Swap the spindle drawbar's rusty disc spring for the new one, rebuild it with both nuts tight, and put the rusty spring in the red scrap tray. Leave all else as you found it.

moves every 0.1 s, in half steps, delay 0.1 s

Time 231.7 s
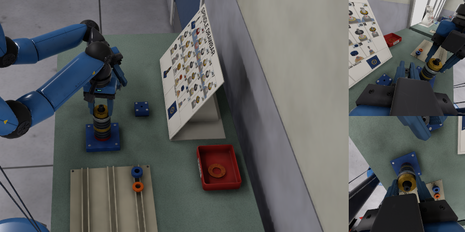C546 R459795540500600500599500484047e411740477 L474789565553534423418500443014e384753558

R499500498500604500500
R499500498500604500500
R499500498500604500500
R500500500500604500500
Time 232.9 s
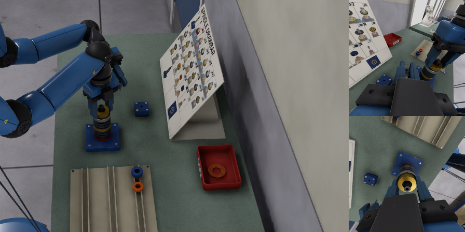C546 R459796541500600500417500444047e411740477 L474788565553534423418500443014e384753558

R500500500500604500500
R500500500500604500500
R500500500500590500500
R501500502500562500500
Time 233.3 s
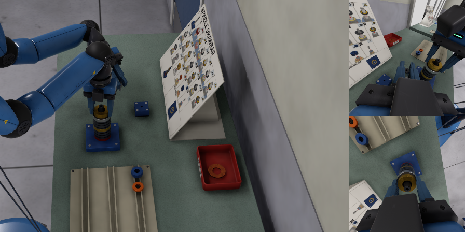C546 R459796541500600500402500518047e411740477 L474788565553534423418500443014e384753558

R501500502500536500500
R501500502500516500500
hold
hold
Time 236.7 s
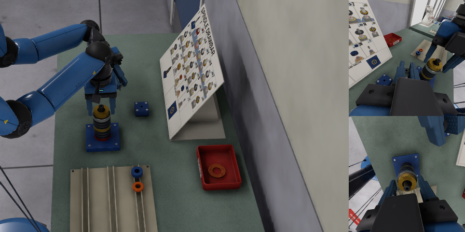C546 R459795540499600500597501525059e411740477 L474789565553534423418500443014e384753558

R500498500500396500500
R499500498500396500500
R499500498500396500500
R500500500502398499500
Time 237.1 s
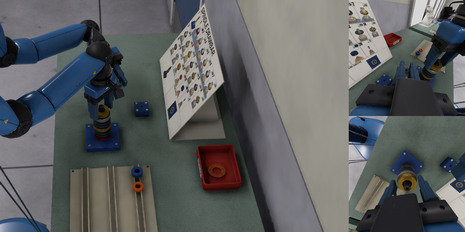C546 R460795540499600500550501587059e411740477 L474789565553534423418500443014e384753558

R500498500502398499500
R500500500500396500500
R500500500500400500500
R500498500500422500500
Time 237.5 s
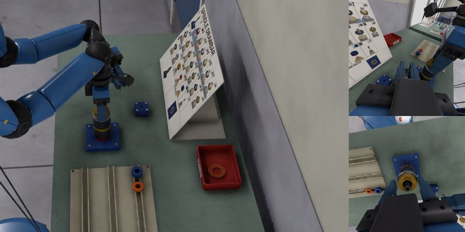C546 R460796540500600500473500596059e411740477 L474789565553534423418500443014e384753558

R500500500500450500500
R500500500500476500500
hold
hold
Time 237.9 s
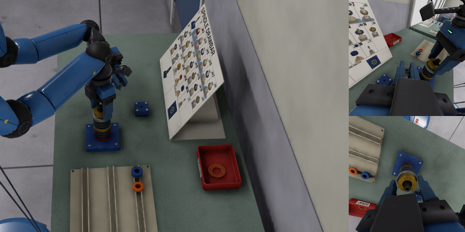C546 R460796541500600500437500578059e411740477 L474789565553534423418500443014e384753558

R500500500500500500460
R500500500500500500460
R500498500500500500460
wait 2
R499500498500500500460
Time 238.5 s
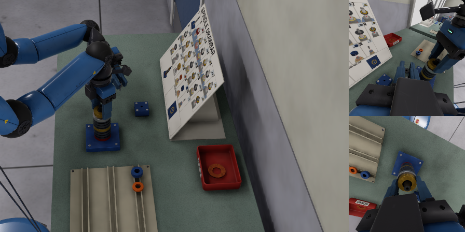C546 R460795541500600500436500577048e411740477 L474789565553534423418500443014e384753558

R499500498500502500490
R499500498500514500490
R500500500500532500490
R500500500500562500500
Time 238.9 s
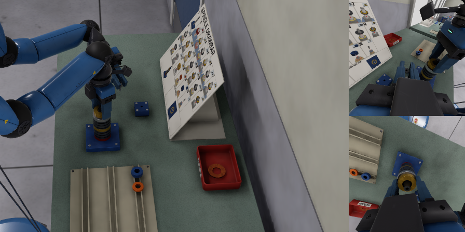C546 R460795541500600500442500582047e411740477 L474789565553534423418500443014e384753558

R500500500500588500500
R500500500500600500500
R499500498500604500500
R500500500500604500500
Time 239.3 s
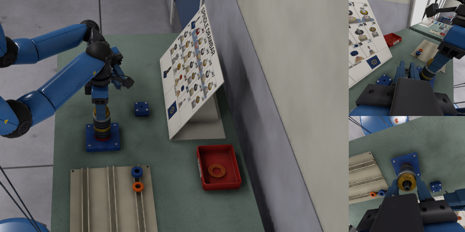C546 R460796540500600500505500600047e411740477 L474789565553534423418500443014e384753558

R500500500500604500500
R500500500500604500500
R500500500500604500500
R500500500500602500500
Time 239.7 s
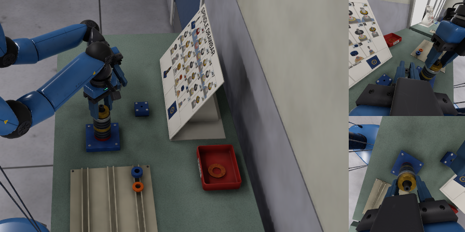C546 R460796540500600500575500566047e411740477 L474788565553534423418500443014e384753558

R500500500500602500500
R500500500500604500500
R500500500500604500500
R500500500500604500500
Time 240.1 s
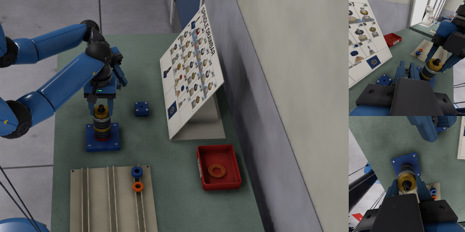C546 R459796540500600500600500493047e411740477 L474788565553534423418500443014e384753558

R500500500500604500500
R500500500500604500500
R500500500500604500500
R500500500500604500500
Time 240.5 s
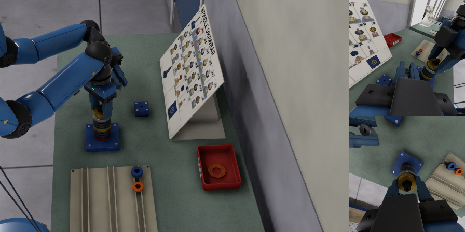C546 R459796540500600500565500424047e411740477 L474788565553534423418500443014e384753558

R500500500500604500500
R500500500500602500500
R500500500500602500500
R500500500500604500500
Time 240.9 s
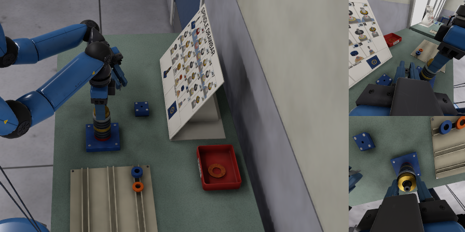C546 R459796541500600500492500400047e411740477 L474788565553534423418500443014e384753558

R502500499500604500500
R502502499500604500500
R502502499500604500500
R500502497500604500500
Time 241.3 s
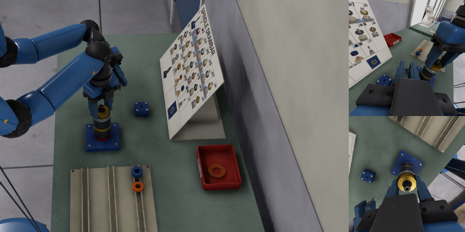C546 R459796541500600500423500436047e411740477 L474788565553534423418500443014e384753558

R500500497500604500500
R500500497500602500500
R499500498500600500500
R500500500500578500500
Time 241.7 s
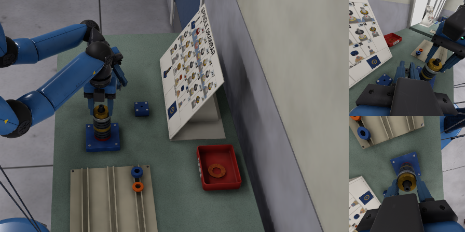C546 R459796541500600500400500509047e411740477 L474789565553534423418500443014e384753558

R500500500500550500500
R500500500500526500500
hold
hold
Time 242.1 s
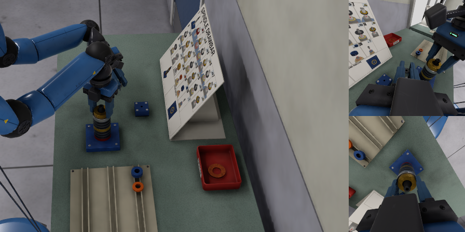C546 R460796541500600500409500541047e411740477 L474788565553534423418500443014e384753558

hold
hold
hold
R500502500
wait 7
R500502500500500500514
R500502500500500500512
hold
hold
R500500500500494500500
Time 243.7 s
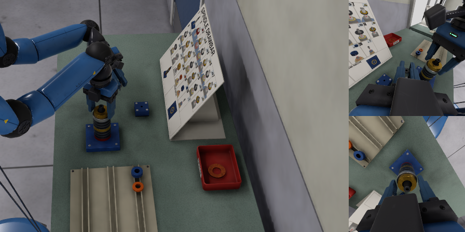C546 R460796541500600500409500541061e411740477 L474789565553534423418500443014e384753558

R499498498500480500500
R499498498500458500500
R499500498500430500500
R500500500500410500500
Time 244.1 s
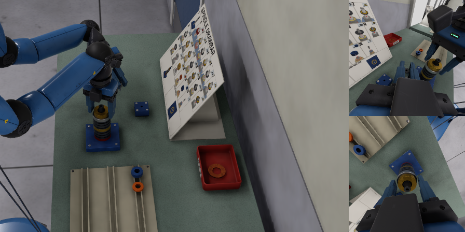C546 R460796541500600500405500531059e411740477 L474789565553534423418500443014e384753558

R500498500500402500500
R500498500500402500500
R499500498500402500500
R499500498500402500500
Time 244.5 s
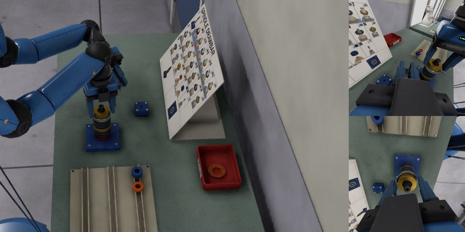C546 R459796541500600500410500455059e411740477 L474789565553534423418500443014e384753558

R500500500500402500500
R500500500500402500500
R500500500500402500500
R499500498500402500500
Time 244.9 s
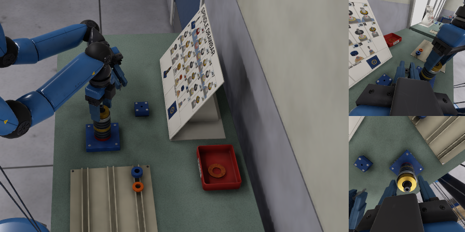C546 R459796541501600500465500406059e411740477 L474788565553534423418500443014e384753558

R499500498500402500500
R500500500500402500500
R500500500500400500500
R500498500500402500500
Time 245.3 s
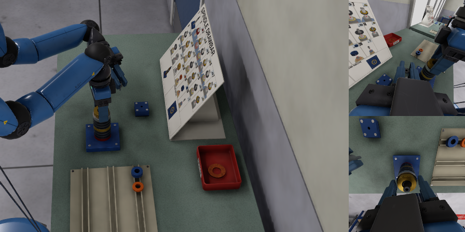C546 R459796540500600501539500408059e411740476 L474789565553534423418500443014e384753558

R500498500498402501500
R500498500500402500500
R500500500500402500500
R500500500500402500500
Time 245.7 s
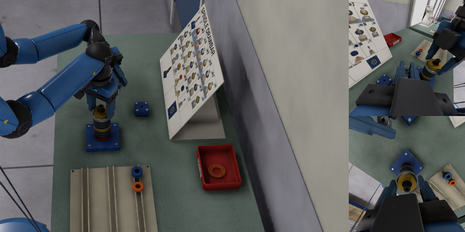C546 R459796540500600501591500459059e411740477 L474789565553534423418500443014e384753558

R500500500500402500500
R499500498500412500500
R499498498500436500500
R500500500500460500500
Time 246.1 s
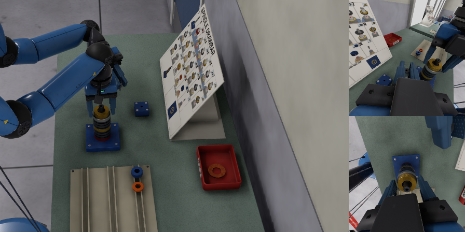C546 R459796540499600500595501530059e411740477 L474789565553534423418500443014e384753558

R500500500
hold
R500500500500500500500
R500500500500500500460
